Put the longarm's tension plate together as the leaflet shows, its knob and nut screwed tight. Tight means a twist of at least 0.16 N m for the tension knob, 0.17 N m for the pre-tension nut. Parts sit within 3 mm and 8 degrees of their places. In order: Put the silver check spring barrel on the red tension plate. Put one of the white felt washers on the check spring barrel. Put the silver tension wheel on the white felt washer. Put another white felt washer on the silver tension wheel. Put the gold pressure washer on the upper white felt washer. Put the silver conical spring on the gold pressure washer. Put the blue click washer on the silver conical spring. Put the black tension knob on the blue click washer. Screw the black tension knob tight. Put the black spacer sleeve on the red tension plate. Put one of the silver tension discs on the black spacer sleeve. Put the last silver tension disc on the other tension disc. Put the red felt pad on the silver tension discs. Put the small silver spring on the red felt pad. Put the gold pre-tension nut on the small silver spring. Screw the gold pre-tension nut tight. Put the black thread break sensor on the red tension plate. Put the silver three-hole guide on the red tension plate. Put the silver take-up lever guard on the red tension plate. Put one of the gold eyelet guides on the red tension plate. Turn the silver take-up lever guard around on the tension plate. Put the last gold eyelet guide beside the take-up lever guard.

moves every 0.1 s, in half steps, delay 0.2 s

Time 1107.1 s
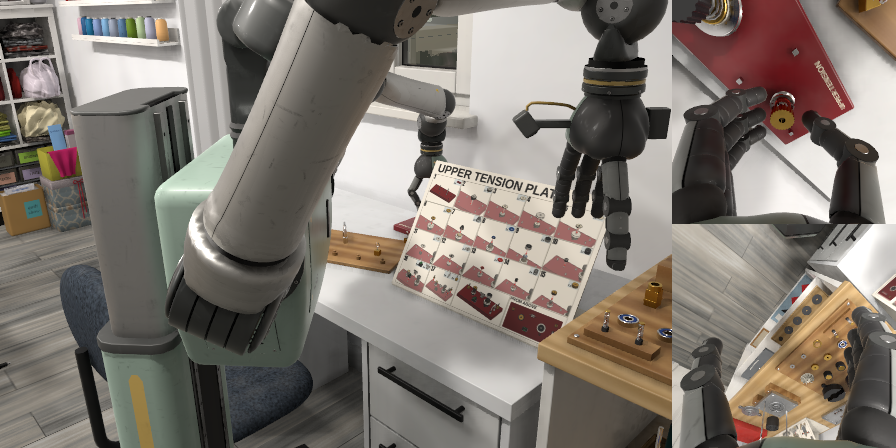C522 R570565408500600500512500599126t500425645i523574647m500574647r477574647e506499368 L561641646500600500400500491037t500528645i523474647m500474647r477474646e512547588

L498498496500400500500
L496498496500400500500
L498496498500406500500
L498498498500418500500
L500496496500434500500
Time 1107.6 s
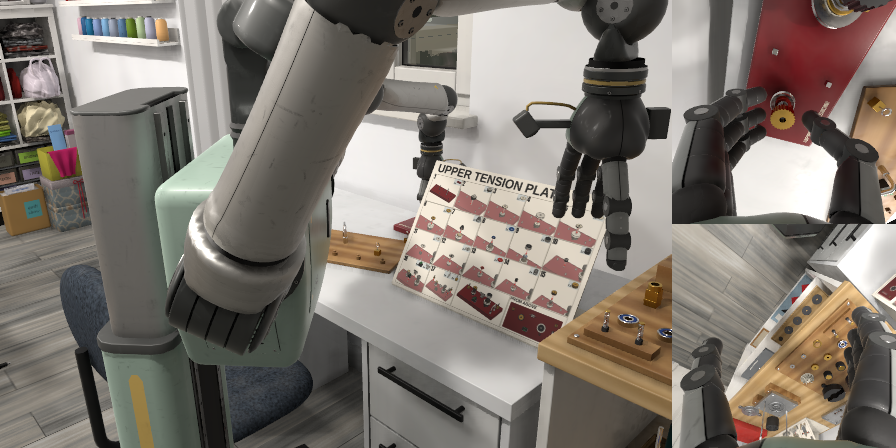C522 R570565408500600500512500599126t500425645i523574647m500574647r477574647e506499368 L561641646500600500450500414037t500528645i523474647m500474647r477474646e512553590

L498496496500452500500
L496498498500472500500
L498498498500490500500
hold
hold
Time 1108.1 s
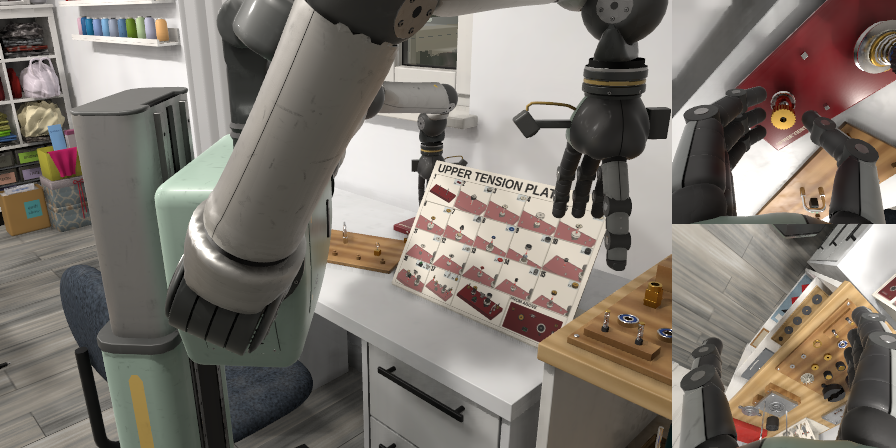C522 R570565408500600500512500599126t500425645i523574647m500574647r477574647e506499368 L561641646500600499494499400037t500528645i523474647m500474647r477474646e512555590

hold
Lt500496500i500504500m500504500r500503501
Lt500494500i500505500m500505500r500506501
Li500505500m500505500r500505500
Lt500494500i500505500m500505500r500506500
Lt500495500i500505500m500505500r500506500
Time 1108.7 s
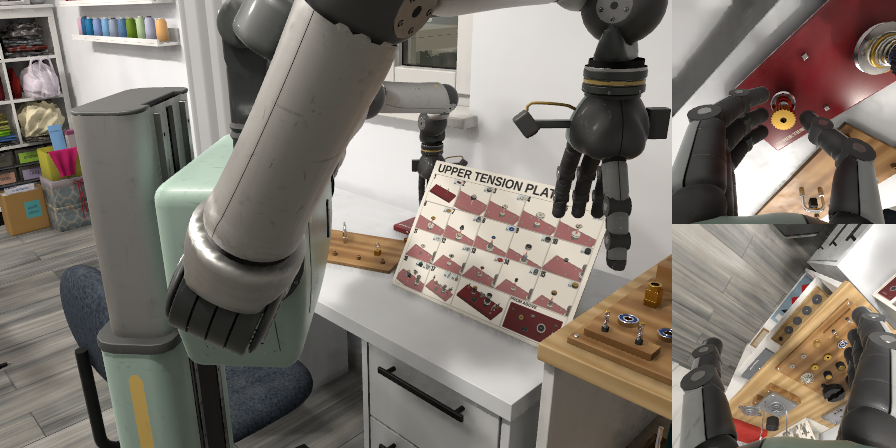C522 R570565408500600500512500599126t500425645i523574647m500574647r477574647e506499368 L561641646500600499494499400030t500524645i523478647m500477647r477478647e513555590

Lt500498500i500501500m500501500r500501500
Lt500495498i500502499m500503499r500502499
Lt500491496i500504498m500505498r500504498
Lt500488495i500505498m500507498r500505498
Lm500507498
L496496498502504500500t500489496i500503499m500508497r500503499
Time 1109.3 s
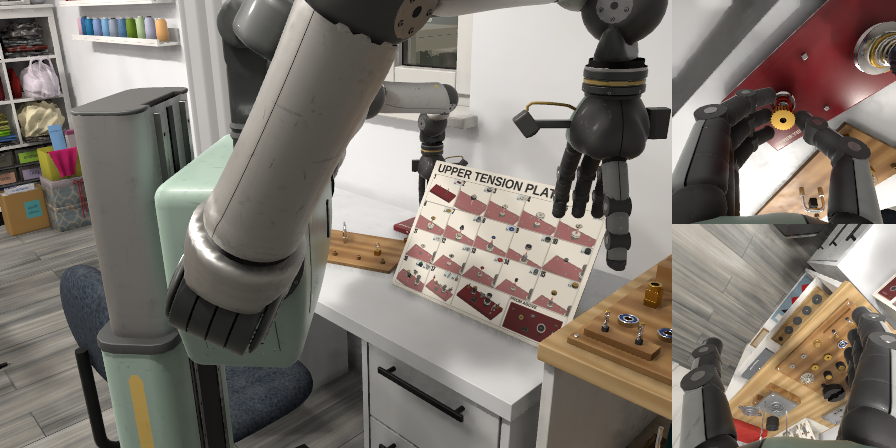C522 R570565408500600500512500599126t500425645i523574647m500574647r477574647e506499368 L561641646500600499494499400021t500519644i523484645m500480647r477485646e513555590

L496496498502514500500
L496496498500530500500i500502500m500509498
L496496498500544500500r500501500
L496496498500560500500m500510497r500501500
L496496498500574500500r500501500e504480494
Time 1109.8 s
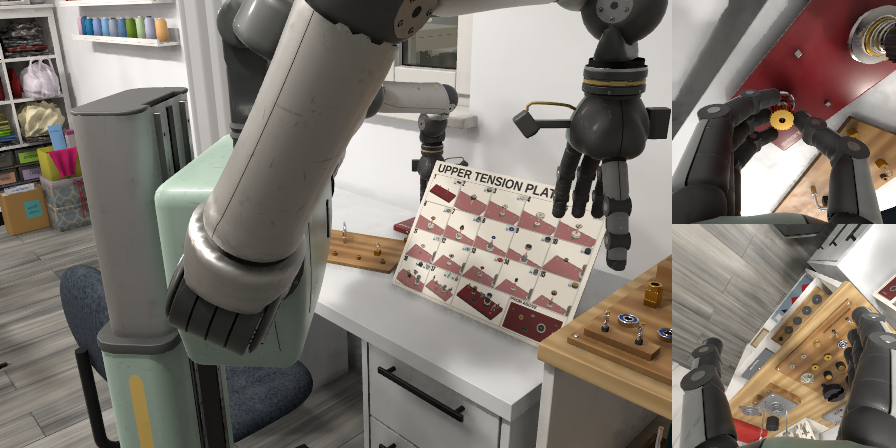C522 R570565408500600500512500599126t500425645i523574647m500574647r477574647e506499368 L561641646500600500478500402020t500518644i523488644m500480647r477488645e512555590

L496496498500584500500t500490497i500501500r500501500
L496496498500588500500
L496496498500588500500m500511497
L498496498500588498500
L498496498500588498500t500492497
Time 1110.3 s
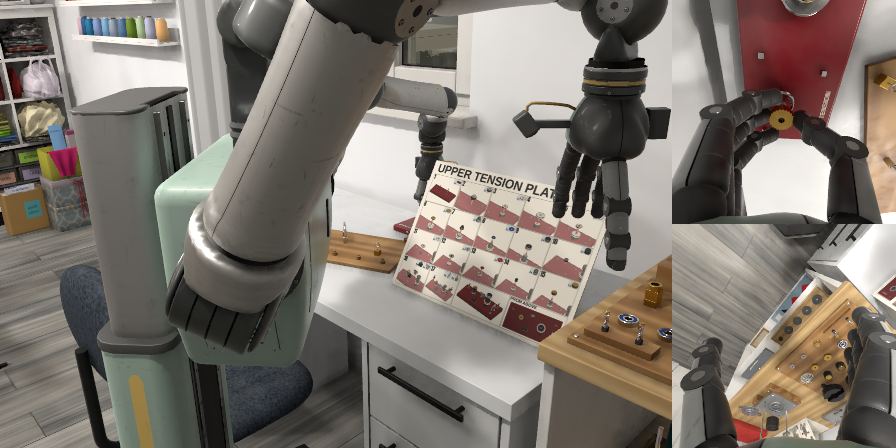C522 R570565408500600500512500599126t500425645i523574647m500574647r477574647e506499368 L561641646499600500419500442020t500517644i523489645m500480647r477489645e512551589

L498496498500586500500t500493498i500499501m500509498
L498496498500588500500t500494498r500499501
L498496498500586500500t500495499i500499501
L498498498500586500500t500496499i500499500m500508498r500498501
L498498496500588500500t500497499i500498500m500507498
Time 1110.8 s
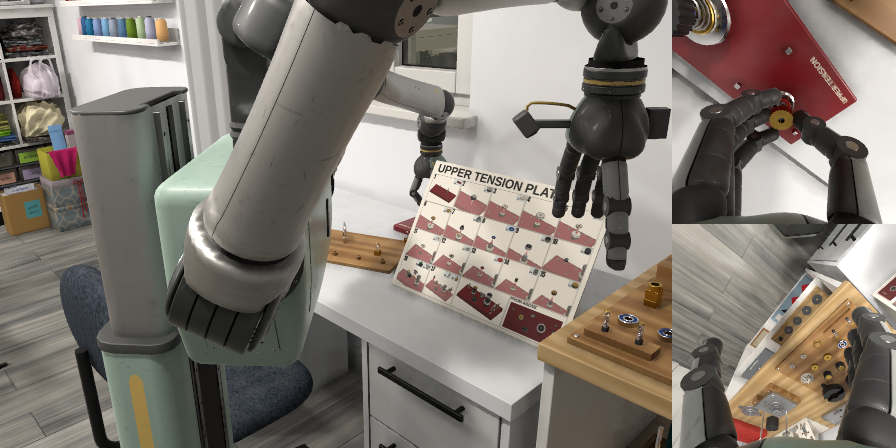C522 R570565408500600500512500599126t500425645i523574647m500574647r477574647e506499368 L560641646500600500402500520020t500517645i523488645m500480647r477489645e512546587

L498498498500588500500t500498499m500506498r500498500
L498498498500586500500i500498500m500505498r500498500
L498498498500586500500
L498498498500586498500t500495498m500507498
L498498498500580498500t500492498i500502500m500508498r500502500
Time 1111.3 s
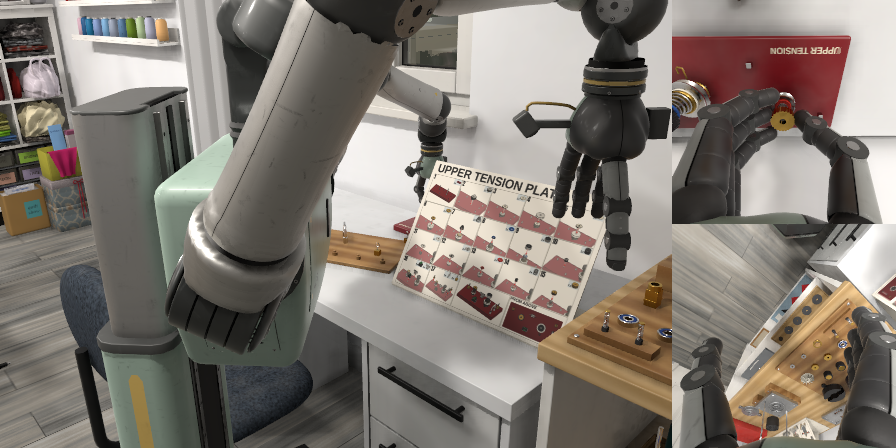C522 R570565408500600500512500599126t500425645i523574647m500574647r477574647e506499368 L560641646499600500448500586021t500519645i523486645m500481647r477486646e514541585

L498496498500566500500t500490496i500503499m500509497r500503499
L496498498500550500500t500489496r500503499
L496498498500536500500t500490497
L498496496500522500500t500492497
hold
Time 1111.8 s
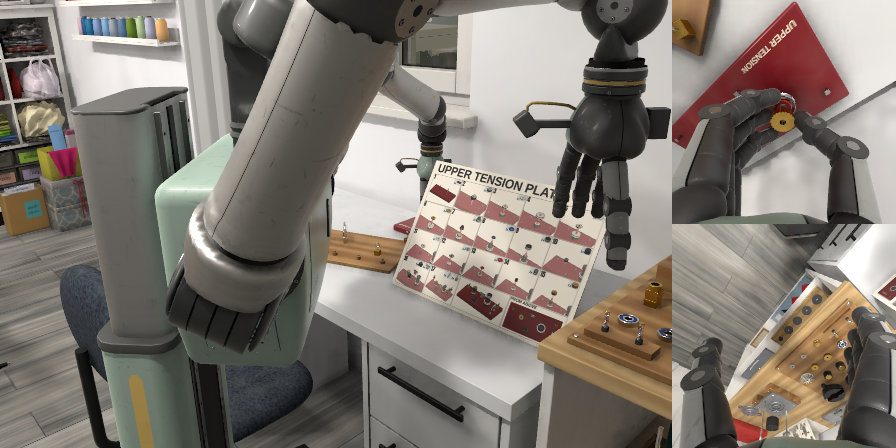C522 R570565408500600500512500599126t500425645i523574647m500574647r477574647e506499368 L560641646500600500508500600020t500518645i523488645m500481647r477488645e517538582

Li500499501m500508498r500499501
Lt500492498m500507498
hold
L496498496500504498500t500493498
L498498496500514498500m500506498
L498498496500526500500t500495498i500499500r500499500
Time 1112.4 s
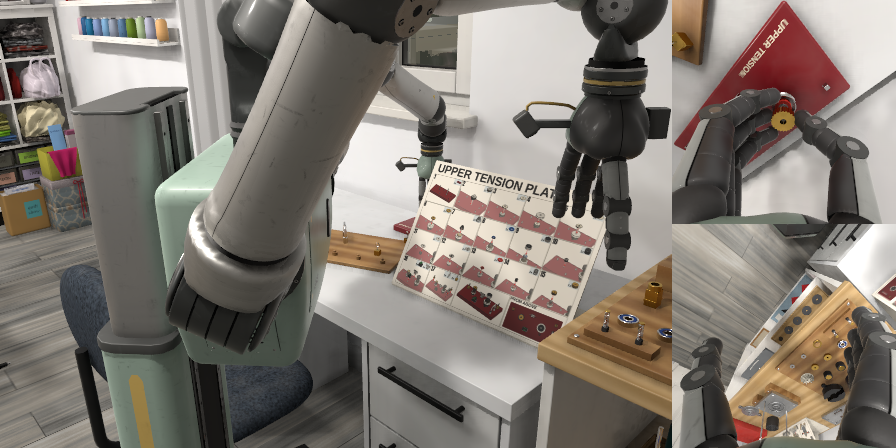C522 R570565408500600500512500599126t500425645i523574647m500574647r477574647e506499368 L560641646500600500516500599020t500519645i523487646m500481647r477488646e517538582

L498498496500542500500m500505498
L498498496500558500500t500496498i500498500r500498500
L498496496500574500500t500495498i500499500r500499500
L498496496500582500500t500492498i500501500m500506499r500501500e522498485
L498498498500586500500t500488496i500503499m500507498r500503499
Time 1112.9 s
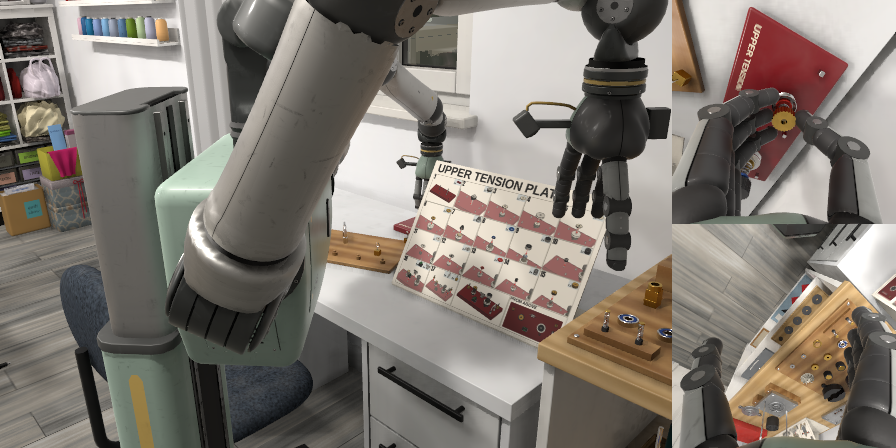C522 R570565408500600500512500599126t500425645i523574647m500574647r477574647e506499368 L561641646500600500552500585021t500520645i523486646m500482646r477486646e518537581

L498498498500586500500t500486495i500504499m500508498r500504499
L498498496500586498500t500488495r500502499
L496498496500588498500t500490497i500501500
L496498496500588500500t500492498i500499501m500507498r500499501
L496498496500586500500t500493498i500498501m500506498r500498501
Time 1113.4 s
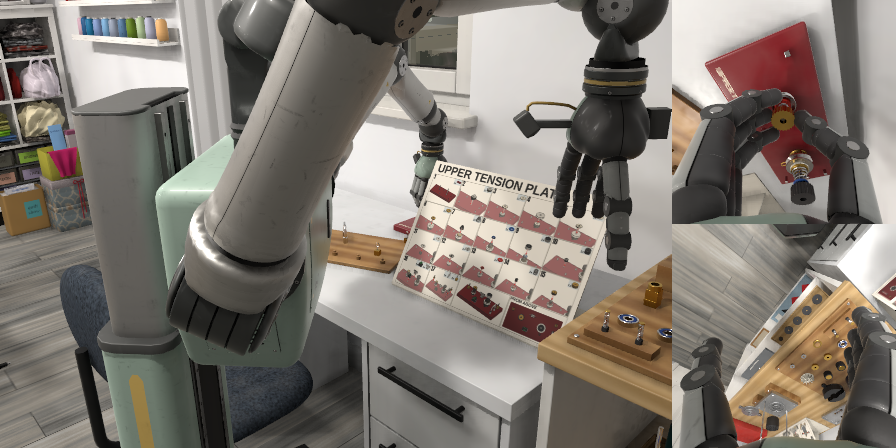C522 R570565408500600500512500599126t500425645i523574647m500574647r477574647e506499368 L561641646500600500598500520019t500518645i523489645m500481647r477489645e523536578

L496498496500586500500t500494498i500498501r500498501
L496498496500588500500t500496498i500497500m500505498r500498500
L496498498500588500500t500497499r500498501
L496498498500586500500i500498500m500504498r500498500
L496498498500586500500t500495498m500506498r500499500
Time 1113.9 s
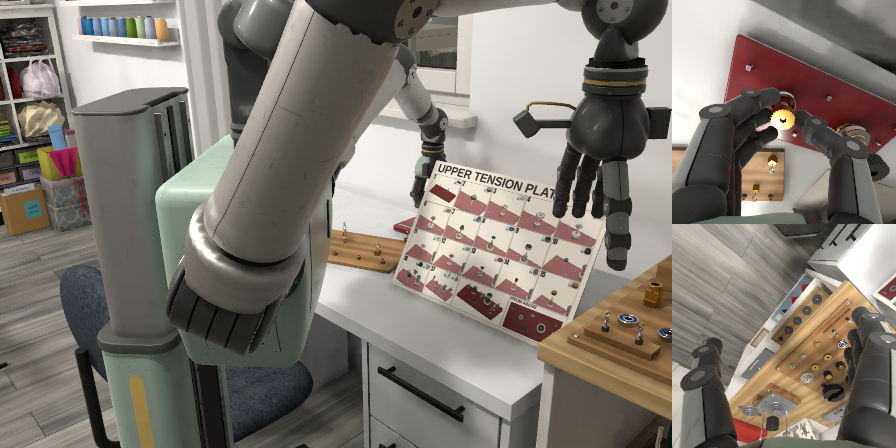C522 R570565408500600500512500599126t500425645i523574647m500574647r477574647e506499368 L561641646500600500581500441021t500519645i523487646m500481647r477487646e528538576

L496498498500588498500t500492497i500502500m500507498r500501499
L496498498500586498500t500490497i500503499m500509498r500503499
L496498498500578500500t500489496i500503499r500503499
L496498498500566500500t500490497m500510497
L496498498500550500500t500492497
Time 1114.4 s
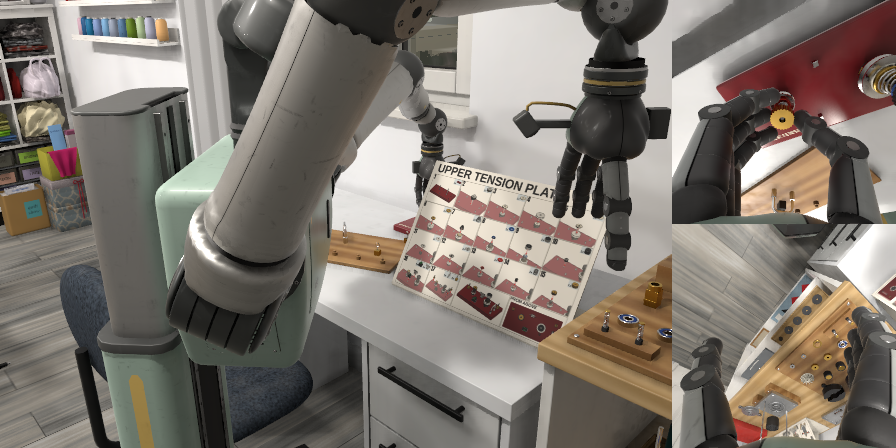C522 R570565408500600500512500599126t500425645i523574647m500574647r477574647e506499368 L561641646500600500513500401020t500518645i523487645m500480647r477488645e532542575

L496498498500534500500t500494498m500509497r500499500
L496498500500522500500t500495499i500499501m500508498
Lt500496499r500498501
Lt500497499i500498501
Lm500507498
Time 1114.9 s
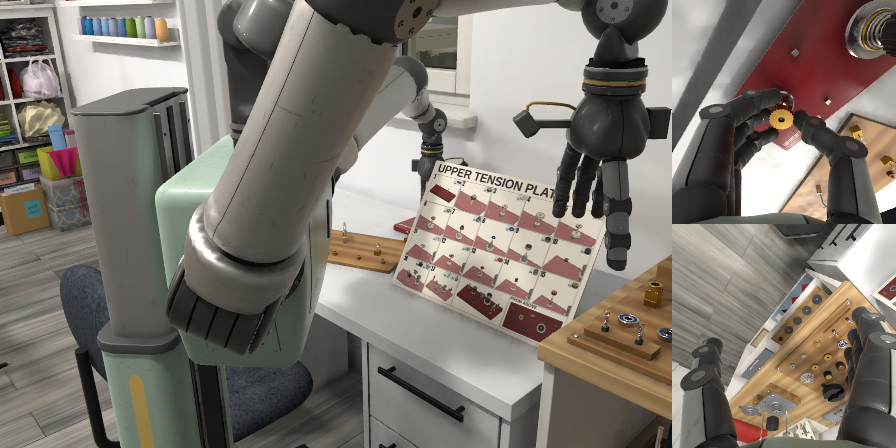C522 R570565408500600500512500599126t500425645i523574647m500574647r477574647e506499368 L561641646500600500477500403020t500517645i523488645m500480647r477488645e534545575

L498498498t500498499r500499500
Lt500499499m500503499
Lt500499500i500501500m500500501r500501500
Lt500500501i500500499m500499500r500499500
Lt500501500i500499500m500499500
Li500498500r500498500
Lt500502500m500499500r500498500
Lt500505499i500494500m500495499r500495500
Lt500508500i500490501m500493500r500490501
Li500490501m500495500r500491501
Lm500499500r500493501
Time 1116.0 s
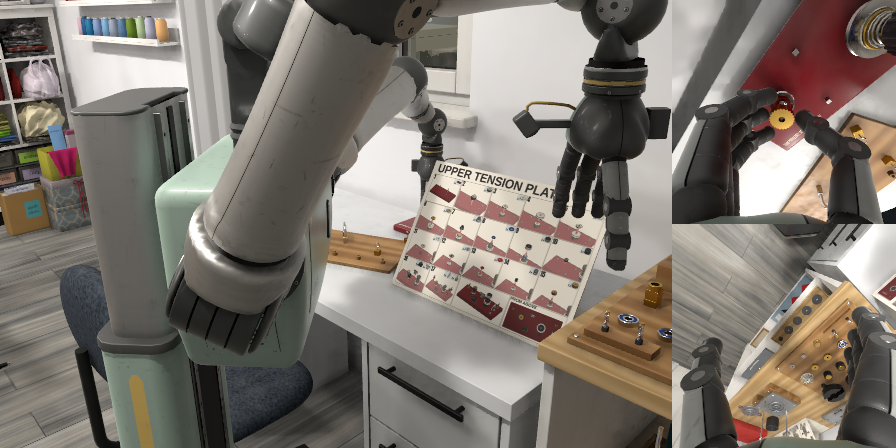C522 R570565408500600500512500599126t500425645i523574647m500574647r477574647e506499368 L561641646500600500477500403029t500522645i523483646m500476647r477483646e534545575

Lm500501499
hold
L498498498500494500500
L498496498500480500500
L498496498500462500500
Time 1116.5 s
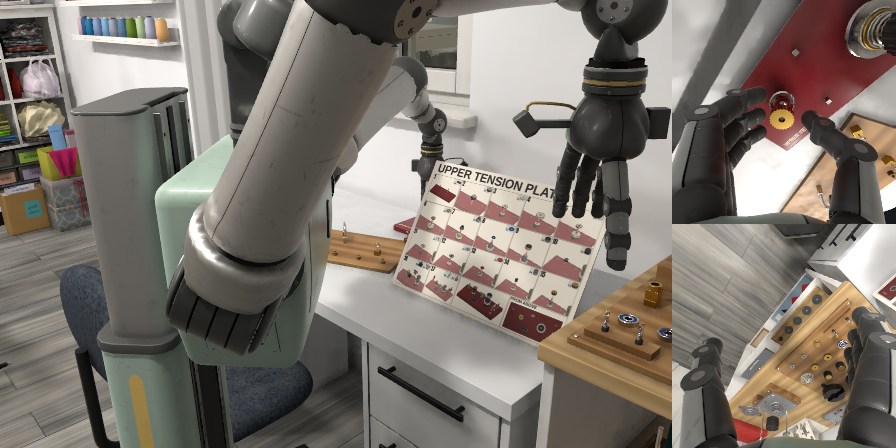C522 R570565408500600500512500599126t500425645i523574647m500574647r477574647e506499368 L561641646500600500478500403036t500527645i523475647m500474646r477475647e534545575

L498496498500446498500
L498498498500428498500
L498498498500410500500
L498496498500402500500
L498496500500400500500
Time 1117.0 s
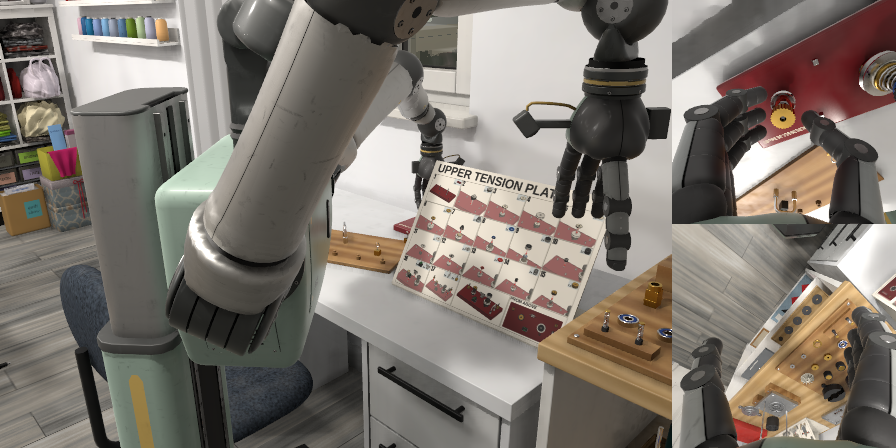C522 R570565408500600500512500599126t500425645i523574647m500574647r477574647e506499368 L561641646500600500527500404036t500527645i523475647m500474646r477474647e531542575

L498498500500400500500
L500498498500400500500
L500496498500400500500
L498496498502402502500
L496498498502400502500
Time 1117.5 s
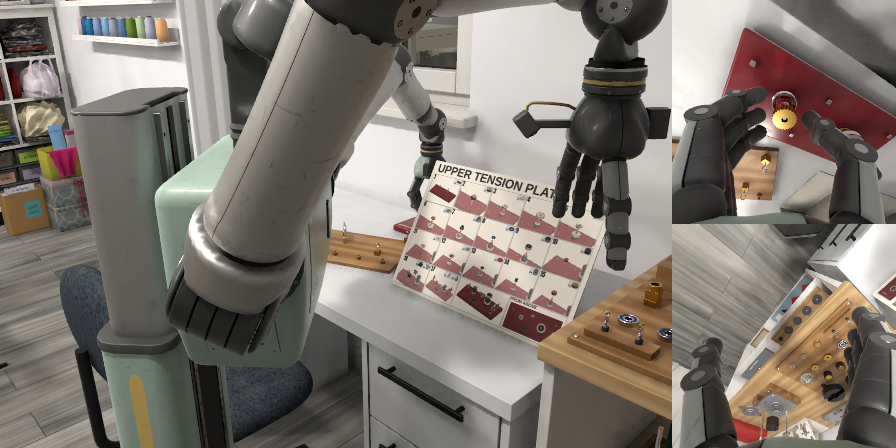C522 R570565408500600500512500599126t500425645i523574647m500574647r477574647e506499368 L561641646500600499594499466036t500527645i523475647m500474646r477474647e526538576

L498498498500400500500
L498498498500402500500
L496496500500400500500
L496496500500400500500
L498496498502400500500e492506506
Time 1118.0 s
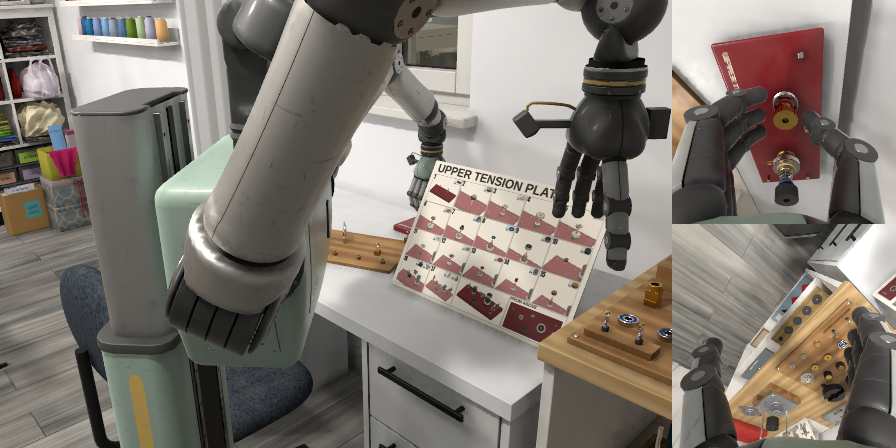C522 R570565408500600500512500599126t500425645i523574647m500574647r477574647e506499368 L560641646500600500583500556036t500527645i523475647m500474646r477474647e521536579

L498498498502400500500e494508506
L498498498500402500500e492512512
L498496500500400500500
L498496500500398500500
L496500496500400500500
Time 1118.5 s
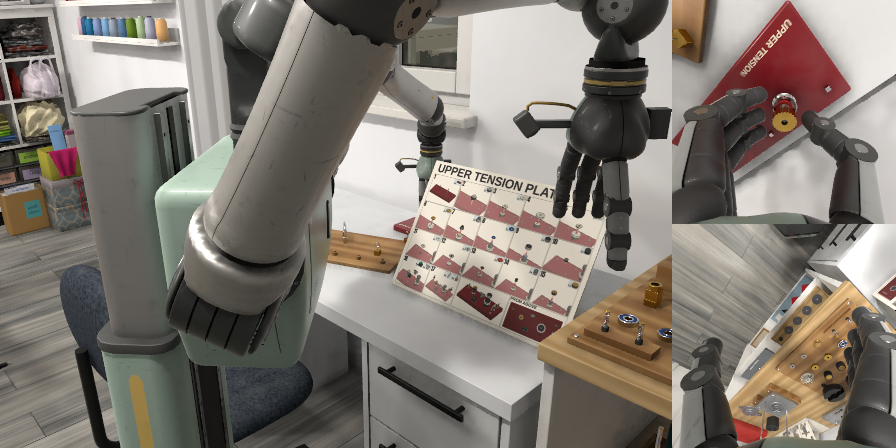C522 R570565408500600500512500599126t500425645i523574647m500574647r477574647e506500368 L560641646500600500503500600036t500527645i523475647m500474646r477474647e517537581

L498498496500400500500
L498496498500402500500
L498496496500400500500
L498498496500400500500
L498498496500400500500
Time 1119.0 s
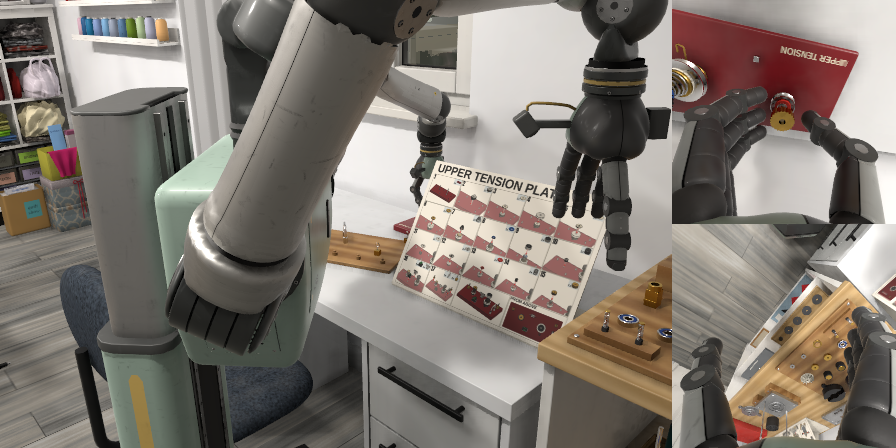C522 R570565408500600500512500599126t500425645i523574647m500574647r477574647e506499368 L560641646500600500420500561036t500527645i523475647m500474646r477474647e513542585

L498498498500400500500
L498496498500400500500
L496496498500402500500
L498496498500400500500
L498498498500400500500
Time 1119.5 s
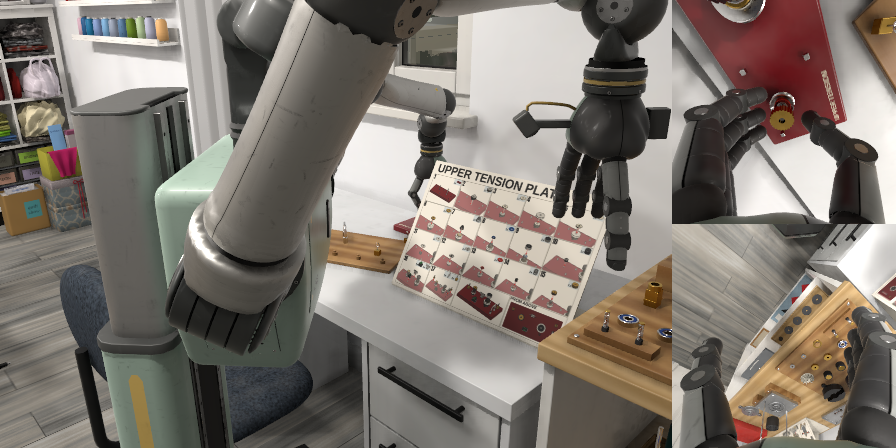C522 R570565408500600500512500599126t500425645i523574647m500574647r477574647e506499368 L561641646500600500404500470036t500527645i523475647m500474646r477474647e512548588

L498498498500400500500
L498496498500408500500
L498498498500420500500
L498498498500436500500
L498496496500454500500
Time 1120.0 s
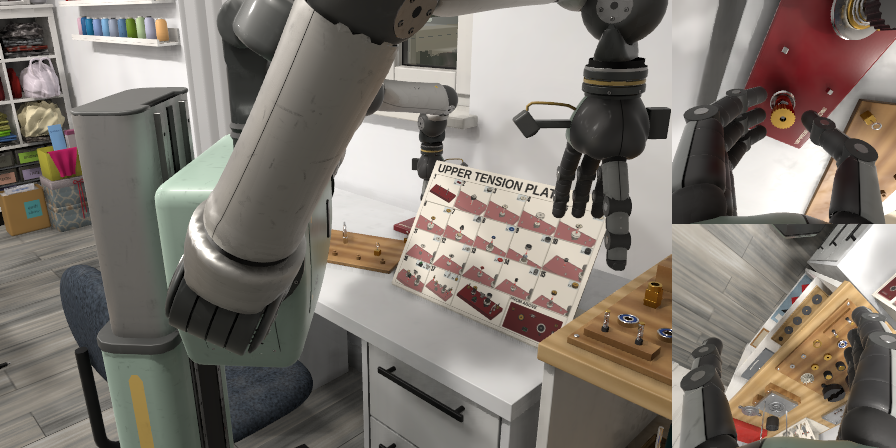C522 R570565408500600500512500599126t500425645i523574647m500574647r477574647e506499368 L561641646500600500465500406036t500527645i523475647m500474646r477474647e512554590

L498496496500474500500
hold
L498498498500498498500
hold
hold
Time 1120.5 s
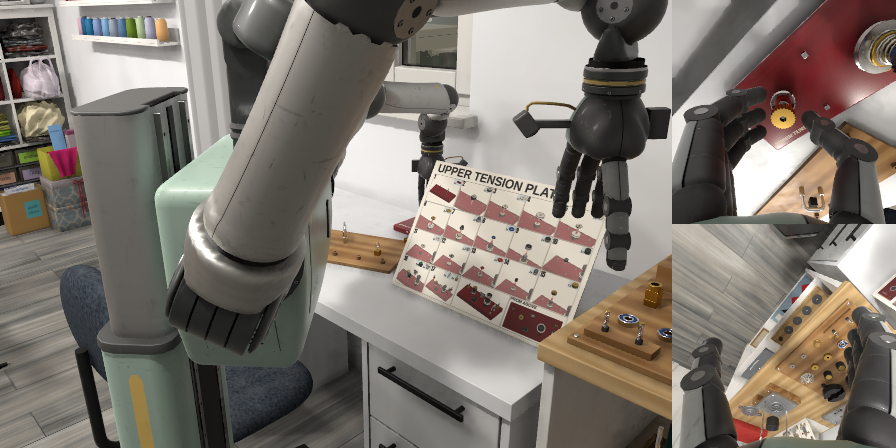C522 R570565408500600500512500599126t500425645i523574647m500574647r477574647e506499368 L561641646500600500494500400036t500527645i523475647m500474646r477474647e513555590

Lt500496500i500503500m500503500r500504500
Lt500494500i500505500m500506500r500505500
Lm500509500r500505500
Lt500494500i500505500m500504500r500505500
Lt500495500i500505500m500504500r500505500
Lt500499500i500500499m500501500r500501500
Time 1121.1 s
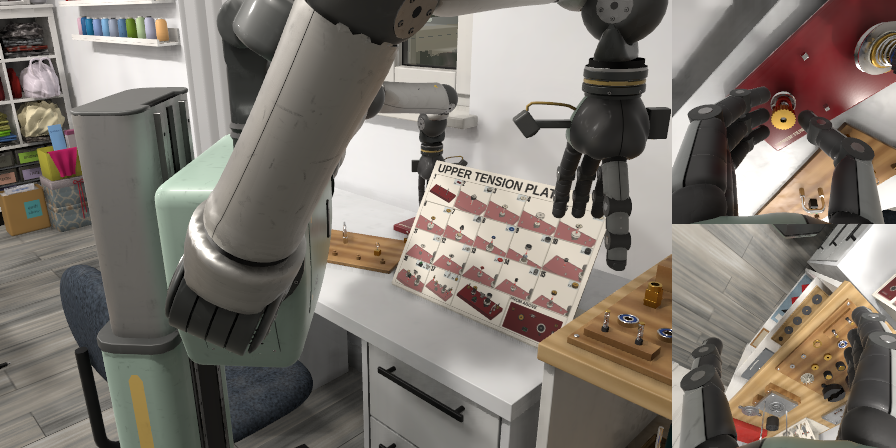C522 R570565408500600500512500599126t500425645i523574647m500574647r477574647e506499368 L561641646500600499494499400027t500523645i523478647m500479646r477479647e512555590

Lt500496498i500500499m500502499r500501499
Lt500492496i500502499m500505498r500503498
Lt500488495i500505499m500507498r500505498
hold
L496496498502506500500i500504499m500508498r500503499
L496496498502514500500r500502500
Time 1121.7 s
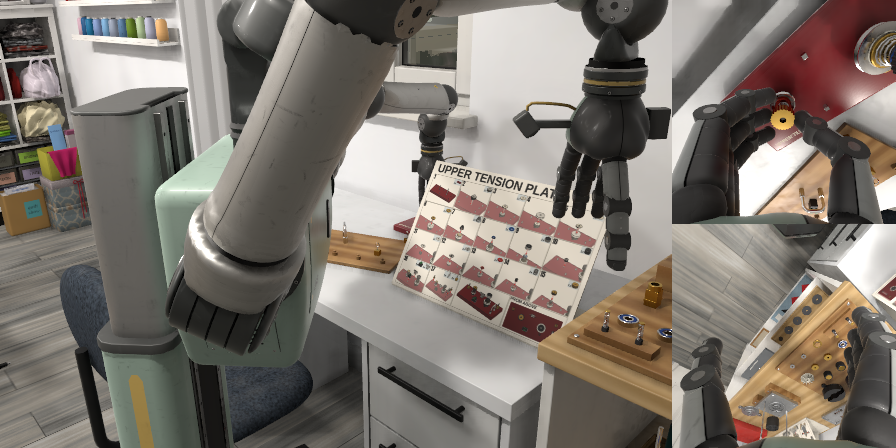C522 R570565408500600500512500599126t500425645i523574647m500574647r477574647e506499368 L561641646500600499494499400020t500518644i523484645m500481646r477485645e512556590

L498496498500528500500m500509498
L498496498500544500500r500501500
L496496498500560500500t500490497i500501500r500501500
L496496498500576500500
L498496498500584500500m500510497r500501500
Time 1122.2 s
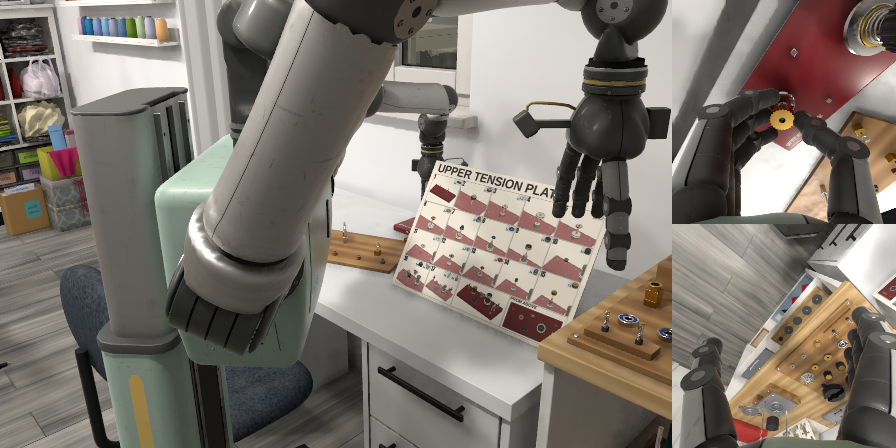C522 R570565408500600500512500599126t500425645i523574647m500574647r477574647e506499368 L561641646500600500469500405020t500518644i523487645m500480647r477488645e512555590

L498496498500586500500i500501500m500511497r500501500
L498496498500588500500t500490496e504478492
L498496498500588500500e506476490
L498496498500588500500t500490497
L498496498500588500500t500491497
